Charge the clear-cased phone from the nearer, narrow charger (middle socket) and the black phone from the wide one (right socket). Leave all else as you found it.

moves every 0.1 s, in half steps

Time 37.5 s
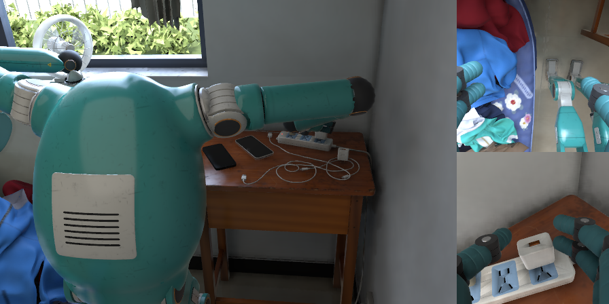C530 R568684618549542577580514442040t500470645i512528647m488528646e569617520 L371672596500600500599500489095t500557646i512444646m488444646e305599565

R499494504481548548500t500504500i500495500m500495500
R500494506481548548500t500504500i500495500m500495500
R502494506481548548500t500504500i500495500m500495500
R502492506481548548500t500504500i500495500m500495500
R502494506481546548500t500504500i500495500m500495500
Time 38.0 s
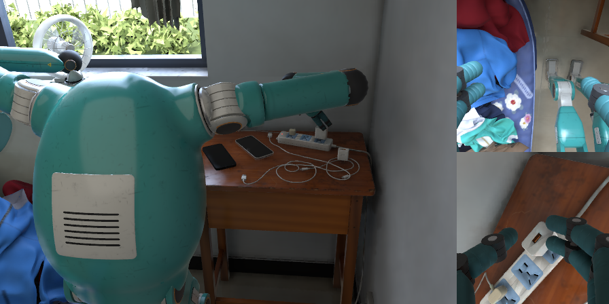C530 R568683619548579539530527409025t500477645i512520647m488520646e567616530 L371672596500600500599500489095t500557646i512444646m488444646e305598565

R504494505481546548500t500504500i500495500m500495500
R504496505481548548500t500504500i500495500m500495500
R502494508481548548500t500504500i500495500m500495500
R502494506483546547500t500504501i500495500m500495500
R504498505486542542500t500504501i500495500m500495500
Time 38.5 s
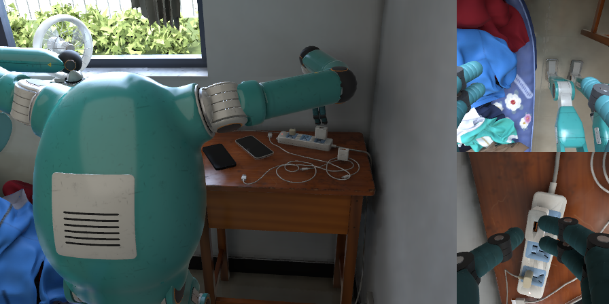C530 R568681620516598508477512403012t500483645i512513647m488513647e563619541 L371672596500600500599500489095t500557646i512444646m488444646e305598565

R503504503487534533500t500504500i500495500m500495500
R502514501492520521500t500506500i500495500m500495500
R502520499496508507500t500506500i500495500m500495500
R502514499t500505500i500496500m500496500
Rt500505500m500497500
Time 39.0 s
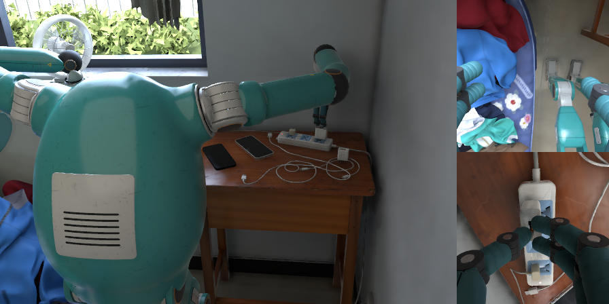C530 R568684620500600500459500409000t500491646i512506647m488506647e560622546 L371672596500600500599500489095t500557646i512444646m488444646e305598565

Rt500507497i500494498m500495498
Rt500516492i500487494m500487494
Rt500523486i500481490m500481490
Rt500524485i500480489m500480489
Rt500521486i500483490m500483490
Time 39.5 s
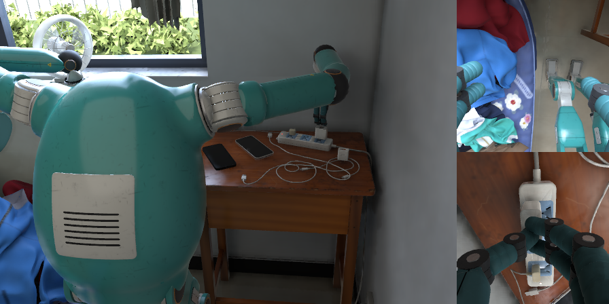C530 R568685620500600500459500409000t500497643i512501645m488501645e560622546 L371672596500600500599500489095t500557646i512444646m488444646e305598565

Rt500518489i500485492m500485492
Ri500486492m500486492
Rt500518489i500485492m500485492
hold
R500504500i500486492
R498510501t500517490m500486492
R498514501
R498514499
R498514499
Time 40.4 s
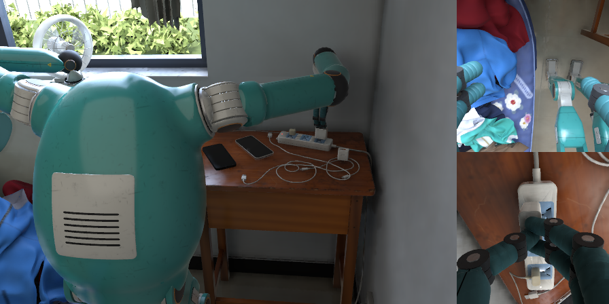C530 R568687620500600500459500409000t500498643i512500645m488500645e560623546 L371672596500600500599500489095t500557646i512444646m488444646e305598565

R499516498t500518489i500485492m500485492
R499520496t500519488
R498526494i500485491m500485491
R500530494
R500534494t500521486i500484490m500483490
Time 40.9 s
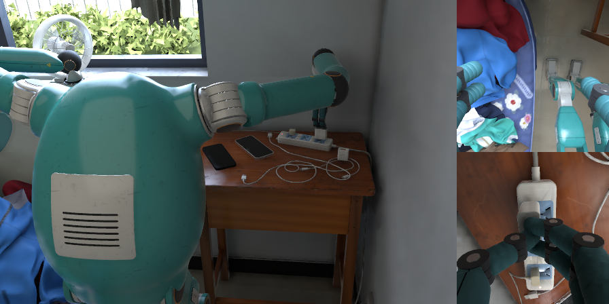C530 R568687620501600501459501409000t500499643i512500644m488500644e560624546 L371672596500600500599500489095t500557646i512444646m488444646e305598565

R500538494i500484491
R500542494t500520487m500484491
R500542494t500519488i500484492m500484492
hold
R500536494t500515491i500487494m500487494
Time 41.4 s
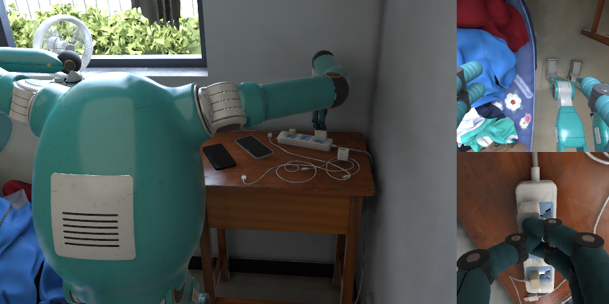C530 R567689620501600502459502409000t500500641i512498643m488499643e560624545 L371672596500600500599500489095t500557646i512444646m488444646e305599565

Rt500512494i500490496m500490496
Rt500508497i500493498m500493498
Rt500505499i500496500m500496500
Rt500501501i500499501m500499501
R499532496t500502500
R501524496t500503499i500499500m500498500
R501512498t500505498i500498499m500497499
R504500499i500497499
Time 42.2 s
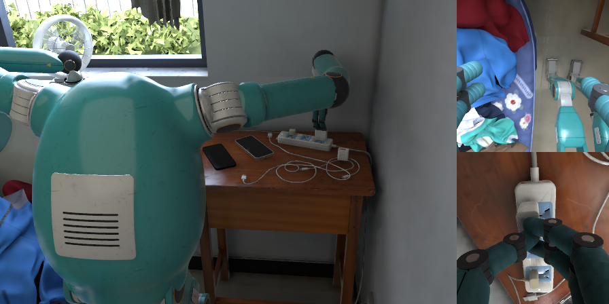C530 R568688620500600501459501409000t500498643i512499644m488499644e560624545 L371672596500600500599500489095t500557646i512444646m488444646e305599565

R504476499498500501500t500504498i500498499m500499499
R502440499t500492501i500509501m500509501
R499434502t500480503i500523502m500520502
R498466501t500477503i500527502m500525502
Rt500478502i500522501m500522501
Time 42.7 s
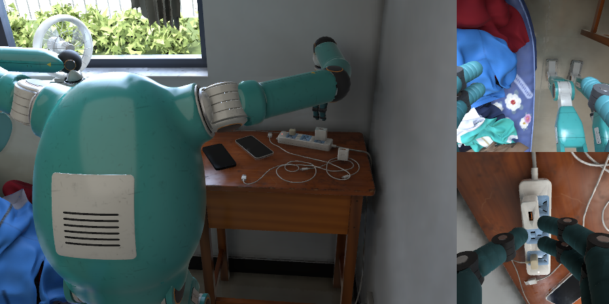C530 R568677620500600500459500409018t500482645i512517647m488516647e561620545 L371672596500600500599500489095t500557646i512444646m488444646e305598565

hold
hold
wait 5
R500502500
hold
hold
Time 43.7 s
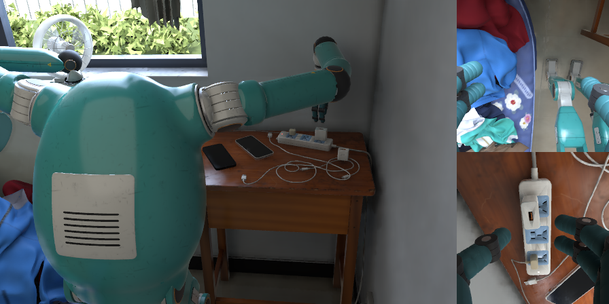C530 R568678620500600500459500409042t500470646i512529646m488529647e561620545 L371672596500600500599500489095t500557646i512444646m488444646e305598565

R506502486500540500500e509490487
R512502471500582500500
R515500468500594500500
R515500468501594502500
R515502468500596500500
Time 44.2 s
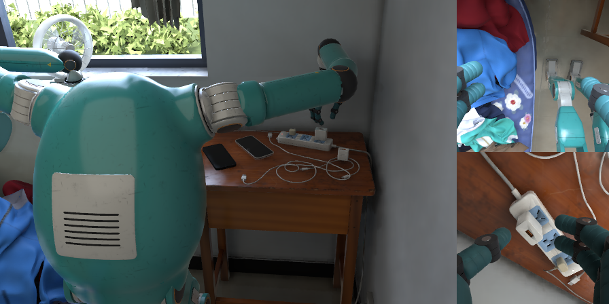C530 R571678613500600500412500453042t500470646i512529646m488529647e564617539 L371672596500600500599500489095t500557646i512444646m488444646e305599565

R515500468500596500500
R514502469500596500500
R514504469498596501500e508482472
R515506468501596502500
R515510468501596502500
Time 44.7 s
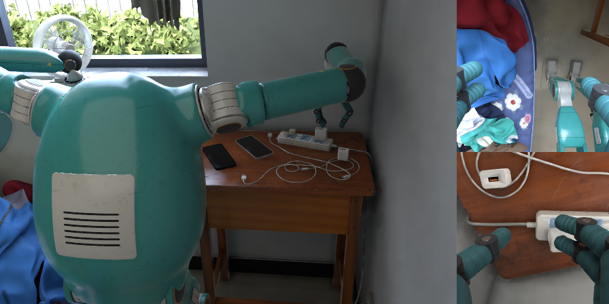C530 R575678604500600500409500542042t500470646i512529646m488529647e567613530 L371672597500600500599500489095t500557646i512444646m488444646e305598565

R515516466500594500500
R515516468500594500500
R515516468500596500500
R515516468500596500500
R515516468500592500500
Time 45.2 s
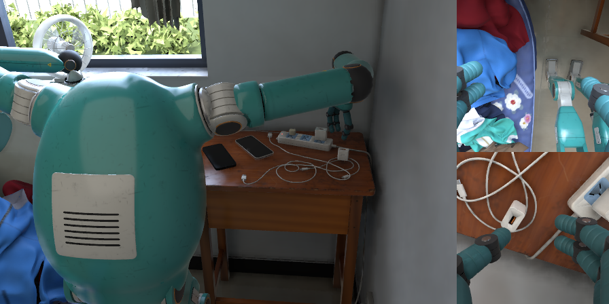C530 R579682596500600500469500595042t500470646i512529646m488529647e569611522 L371672596500600500599500489095t500557646i512444646m488444646e305599565

R512520471501582502500
R509530481501556502500
R503538491498530501500
R501526498498512501500
R500510500
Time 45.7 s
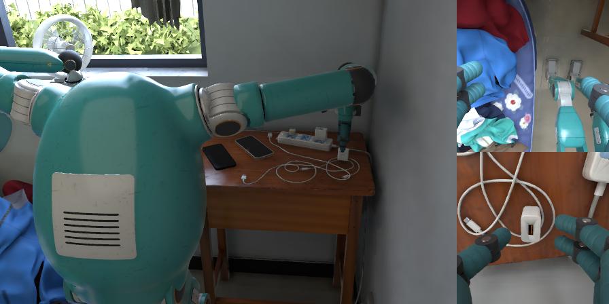C530 R581690591500600500523500597042t500470646i512529646m488529647e569611520 L371672596500600500599500489095t500557646i512444646m488444646e305599565

hold
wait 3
R500498500
hold
hold
hold
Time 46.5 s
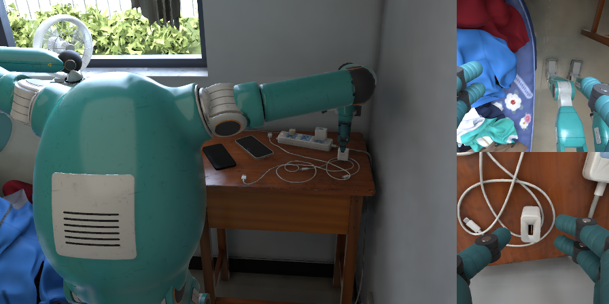C530 R581690591500600500523500597042t500470646i512529646m488529647e569611520 L371672596500600500599500489095t500557646i512444646m488444646e305599565

R502514499500504500500
R503530497500508500500
R503536495500508500500e500508506
R501530498502508499500
R500518500
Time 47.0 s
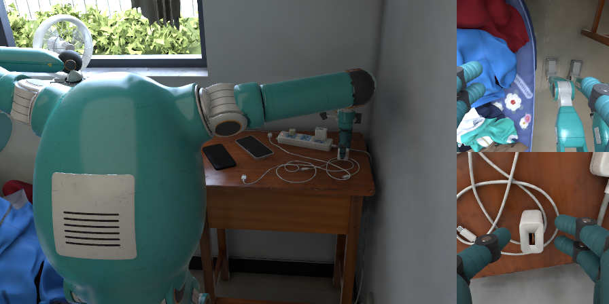C530 R582696590500600500528500596042t500470646i512529646m488529647e569613521 L371672596500600500599500489095t500557646i512444646m488444646e305599565

R499508498500502500500
hold
hold
Rt500505500i500496500m500496500
Ri500495500m500495500
Rt500505500m500495500
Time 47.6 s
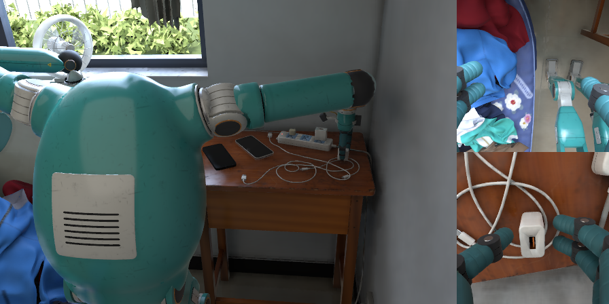C530 R582698590500600500530500595036t500473646i512526646m488526647e569613521 L371672596500600500599500489095t500557646i512444646m488444646e305599565

Rt500505500i500495500m500495500
Rt500505500i500495500m500495500
Rt500505500i500495500m500495500
Rt500505500i500495500m500495500
Rt500505500i500495500m500495500
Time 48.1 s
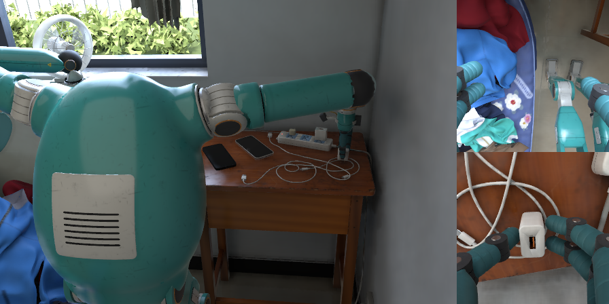C530 R582698590500600500530500595022t500480646i512519646m488519647e569613521 L371672596500600500599500489095t500557646i512444646m488444646e305599565

Rt500505500i500495500m500495500
Rt500501500i500499500m500499500
Rt500511495i500492497m500492497
Rt500522489i500485493m500484493
Rt500528484i500479490m500479490
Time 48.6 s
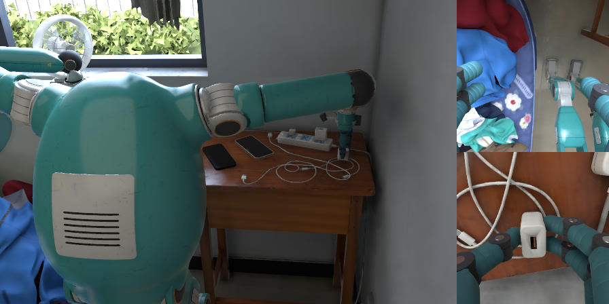C530 R582698590500600500530500595017t500483645i512517646m488517646e569613521 L371672596500600500599500489095t500557646i512444646m488444646e305599565

Rt500527486i500479491
Rm500479491
hold
R500496500
R500484500
R500472500
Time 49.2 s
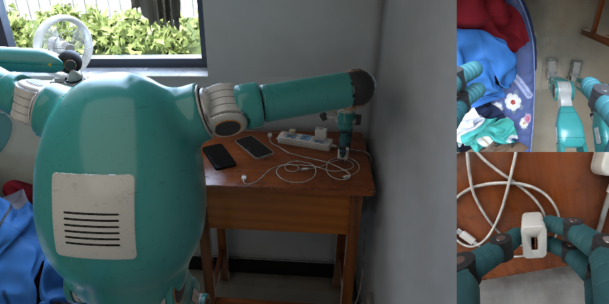C530 R582696590500600500530500595016t500484645i512517646m488517646e569613521 L371672596500600500599500489095t500557646i512444646m488444646e305599565

R500466500
R500466500
R500480500
hold
hold
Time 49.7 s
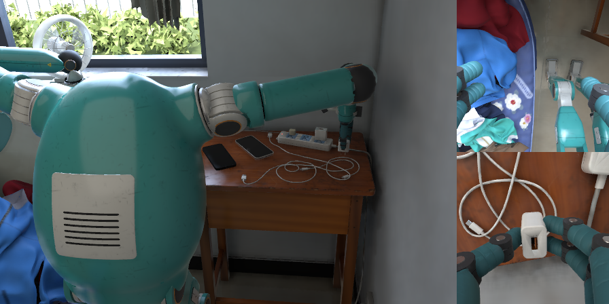C530 R582690590500600500530500595016t500484645i512517646m488517646e569610520 L371672596500600500599500489095t500557646i512444646m488444646e305599565

R494474508500466500500
R487450519500430500500
R480456529500416500500
R475478535498410501500
R473488542499408498500
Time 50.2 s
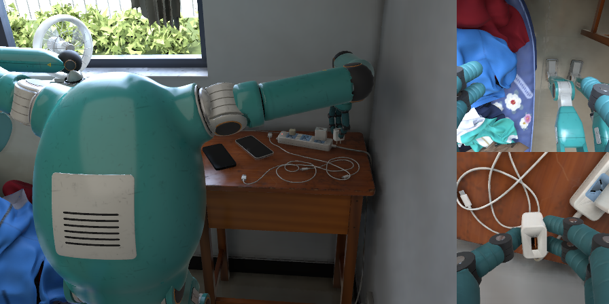C530 R578682596499600500470500595016t500484645i512517646m488517646e569611523 L371672596500600500599500489095t500557646i512444646m488444646e305599565

R471488542500408500500
R471486542500410500500e491514538
R471488542500410500500e489510539
R472494538500408500500
R473498535501408502500
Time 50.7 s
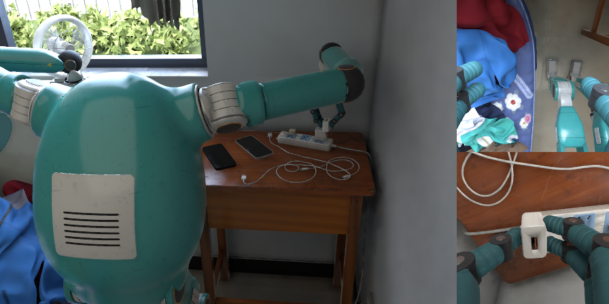C530 R570679607500600500411500546016t500484645i512517646m488517646e566615533 L371672596500600500599500489095t500557646i512444646m488444646e305599565

R473500533501408502500
R473504533501408502500
R474506533501408502500
R473506533499408502500
R473506533499408502500
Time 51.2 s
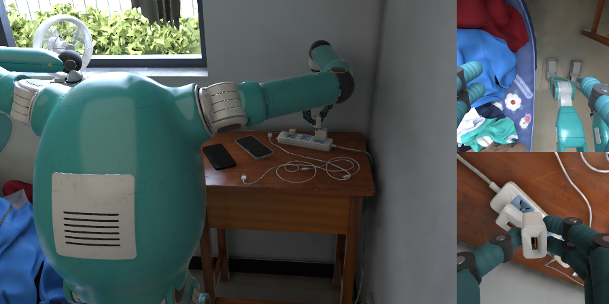C530 R563680616498600499408498461016t500484645i512517646m488517646e562620543 L371672596500600500599500489095t500557646i512444646m488444646e305599565

R472508531501410502500
R477510528501422502500e482504531
R482512524501438502500
R491518517500462500500
R497528511500486500500
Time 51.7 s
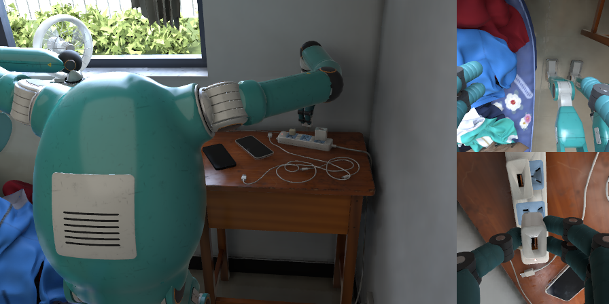C530 R557683624498600496458496409016t500484645i512517646m488517646e557623551 L371672596500600500599500489095t500557646i512444646m488444646e305599565

R499530511
R503528510t500525487i500478491m500478490
R502516506
hold
hold
hold
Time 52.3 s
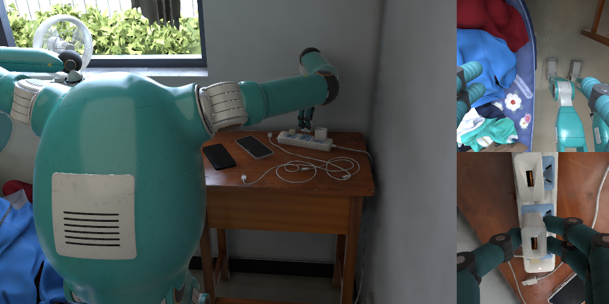C530 R557689626498600497459496409016t500484645i512517646m488517646e555626553 L371672596500600500599500489095t500557646i512444646m488444646e305599565

hold
R500508500
R499514498
R498510499
R498502501
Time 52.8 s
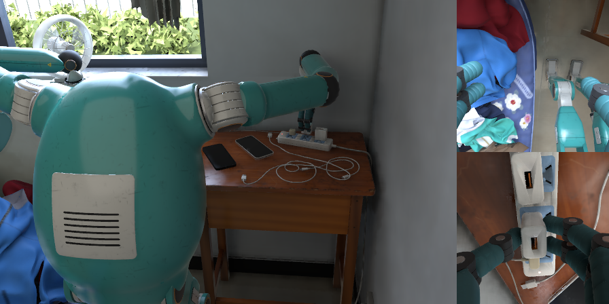C530 R557691626498600497459496409016t500484645i512517646m488517646e555626553 L371672596500600500599500489095t500557646i512444646m488444646e305599565

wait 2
R500502500
R501506502
R501508502
R500506500
hold
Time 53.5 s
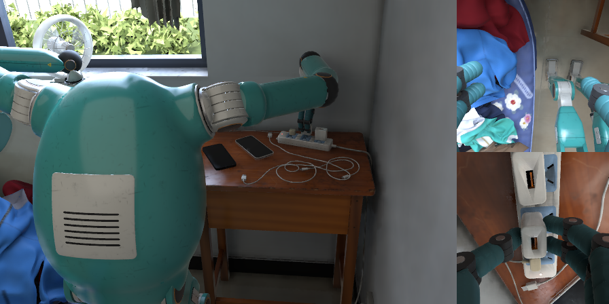C530 R557692626498600497459496409016t500484645i512517646m488517646e555627553 L371672596500600500599500489095t500557646i512444646m488444646e305599565

hold
R498496501
R498492499
hold
hold
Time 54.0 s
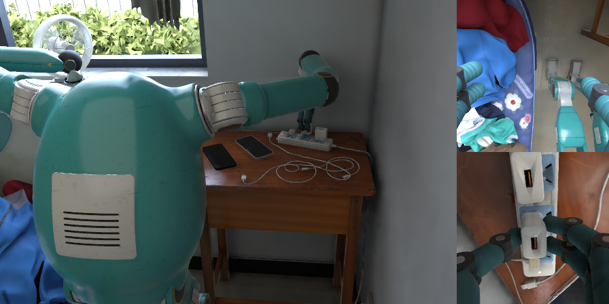C530 R556691626498600497459496409016t500484645i512517646m488517646e555627553 L371672596500600500599500489095t500557646i512444646m488444646e305599565

hold
R501502502
R501506502
R500506500
R499506498
R498504501
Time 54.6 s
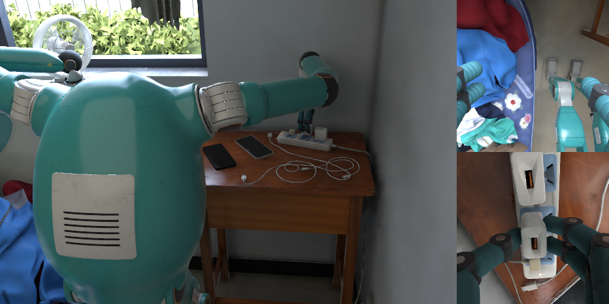C530 R556692626498600497459496409016t500484645i512517646m488517646e555627553 L371672596500600500599500489095t500557646i512444646m488444646e305599565

hold
hold
hold
R499508498
R499514498
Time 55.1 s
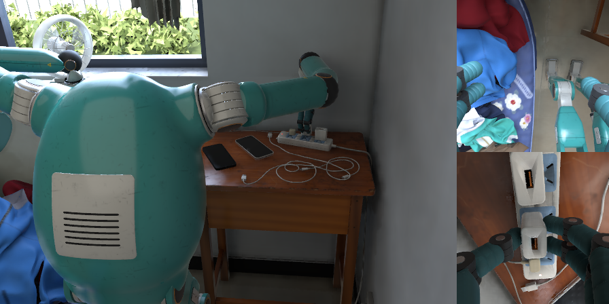C530 R556692626498600497459496409016t500484645i512517646m488517646e555627553 L371672596500600500599500489095t500557646i512444646m488444646e305599565

R499520498
R499524498498498501500
R499526498
R499524496
R499524496t500524489m500477490
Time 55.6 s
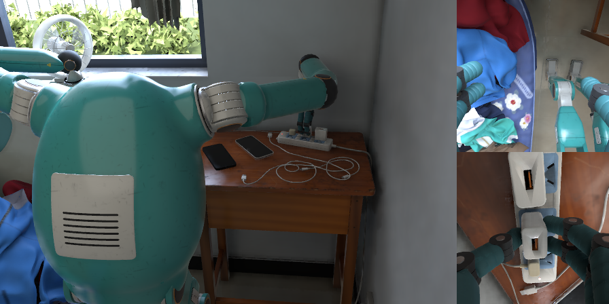C530 R556694626498600497460496409015t500484644i512517646m488517646e554628553 L371672596500600500599500489095t500557646i512444646m488444646e305598565

Rt500526486i500479491m500479491
hold
hold
R502512499
R502504501t500519491i500484494m500483494
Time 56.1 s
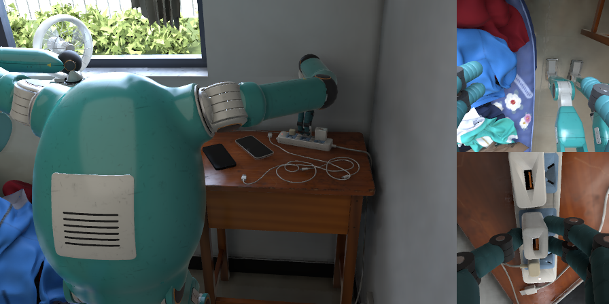C530 R556694626498600497460496409015t500485644i512517646m488517646e554628553 L371672596500600500599500489095t500557646i512444646m488444646e305599565

R502504501t500507497i500494498m500494498
Rt500499500i500501500m500501500
Rt500498500i500501500m500502500
Rt500497500i500502500m500503500
Rt500496500i500503500m500503500
Rt500493501i500505500m500505500
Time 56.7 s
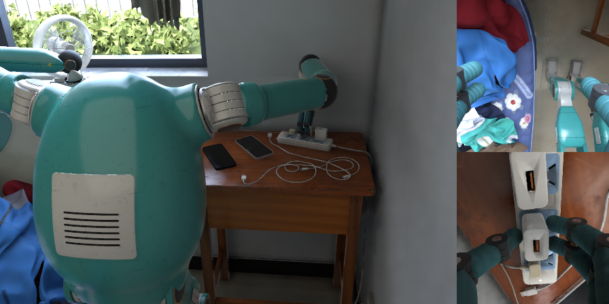C530 R557695626498600496460496409023t500481644i512521646m488521647e554629554 L371672596500600500599500489095t500557646i512444646m488444646e305599565

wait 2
Rt500498501
hold
Rt500499500
R500496500t500499500
R500482500502500499500
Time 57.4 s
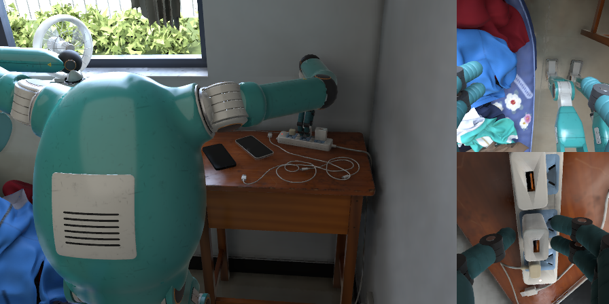C530 R557695626498600496460496409033t500475645i512525646m488525647e554628554 L371672596500600500599500489095t500557646i512444646m488444646e305598565

R500466500503500497500
R502458499505500496500
R500462500506500498500
R500478500
hold
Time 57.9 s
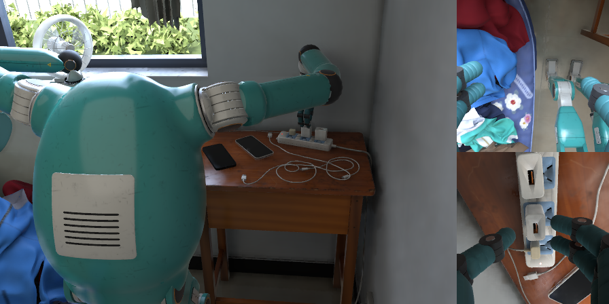C530 R557685626500600500460500409034t500474645i512525646m488525647e557624551 L371672596500600500599500489095t500557646i512444646m488444646e305598565

hold
Rt500504500i500497500m500496500
Rt500505500i500496500m500495500
R500500500m500495500
Rt500505500i500496500m500495500
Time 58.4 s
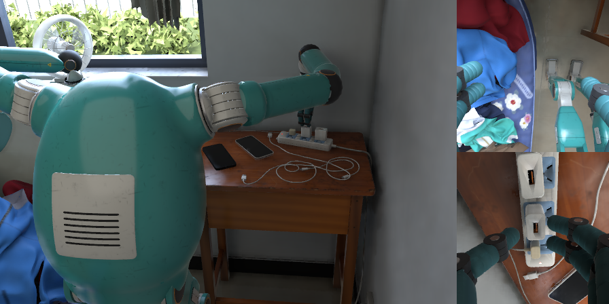C530 R557685626500600500460500409026t500478645i512522646m488521647e557624551 L371672596500600500599500489095t500557646i512444646m488444646e305599565

Rt500505500i500496500m500495500
Rt500505500i500496500m500495500
Rt500505500i500496500m500495500
Rt500505500i500496500m500495500
Rt500505500i500496500m500495500
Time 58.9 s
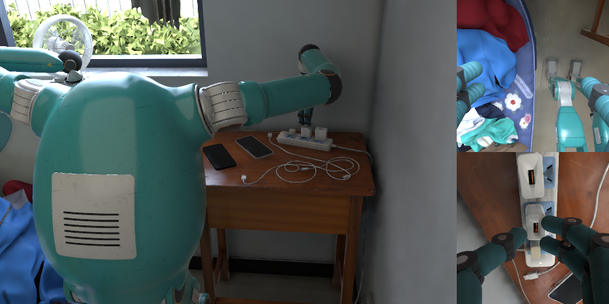C530 R557685626500600500460500409011t500486645i512516646m488513647e557624551 L371672596500600500599500489095t500557646i512444646m488444646e305599565

Rt500505500i500496500m500495500
Rt500505500i500496500m500495500
Rt500505500i500496500m500495500
Rt500505500i500496500m500495500
Ri500496500m500496500
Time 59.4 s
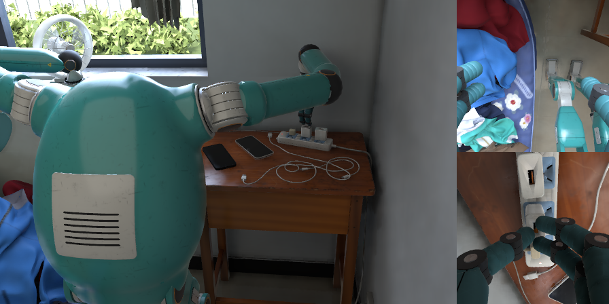C530 R557685626500600500460500409000t500494645i512510646m488506647e557624551 L371672596500600500599500489095t500557646i512444646m488444646e305599565

Ri500496500
Ri500496500
Ri500496500
Rt500507497i500496498m500494497
Rt500516492i500490495m500487494
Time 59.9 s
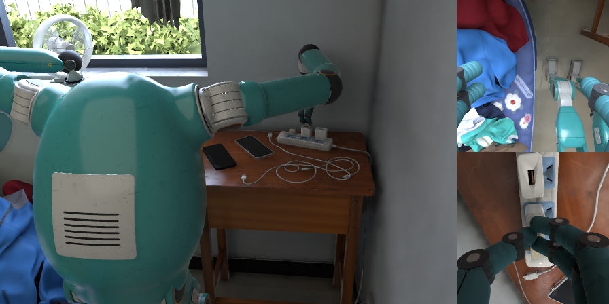C530 R557685626500600500460500409000t500496645i512505646m488504646e557624551 L371672596500600500599500489095t500557646i512444646m488444646e305599565

Rt500522487i500485492m500482491
Rt500522485i500484491m500481489
Rt500518488i500487493m500484491
Rt500519488i500486493m500483491
Rt500521486i500484491m500481489
R498506501
R498514501
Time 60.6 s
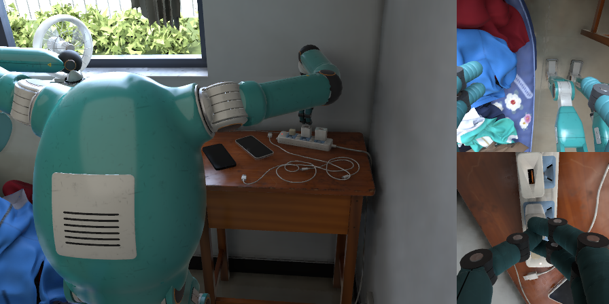C530 R556686626499600500460500409000t500500643i512503644m488502645e557625551 L371672596500600500599500489095t500557646i512444646m488444646e305599565

R498518501m500482490
R498516499t500520487
R498514499
R497516497t500520486m500482490
R497520497
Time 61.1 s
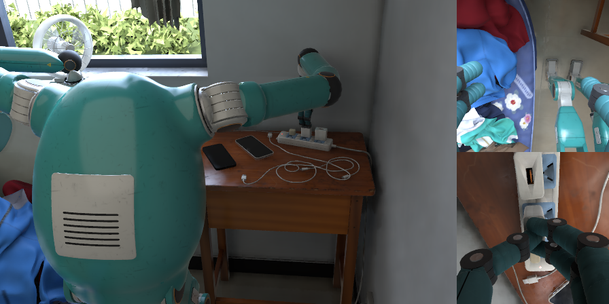C530 R556688626500600501459501409000t500501643i512502643m488500644e556626551 L371672596500600500599500489095t500557646i512444646m488444646e305598565

R499524496
R499530496
R496534495t500518488i500488494m500486493
R496538493t500515491i500491496m500489495
R496542493t500511494i500494498m500492497
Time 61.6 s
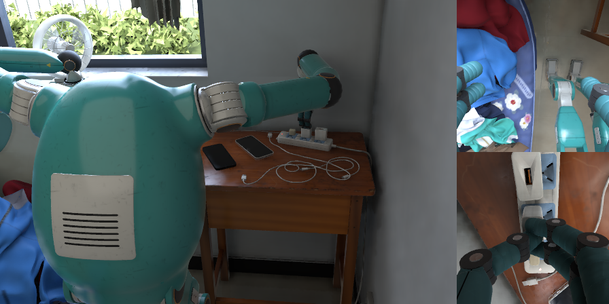C530 R556690625500600502459502409000t500501642i512501642m488498643e557626550 L371672596500600500599500489095t500557646i512444646m488444646e305599565

Rt500508497i500497500m500495499
R496534495t500506498i500499501m500497500
Rt500506497
Rt500507497i500498501
Rt500508496i500498500m500496499
Rt500509496i500497500
R497532497m500495499
R499524496t500510495i500496500
R499514498t500511494i500495499m500494498e499496504
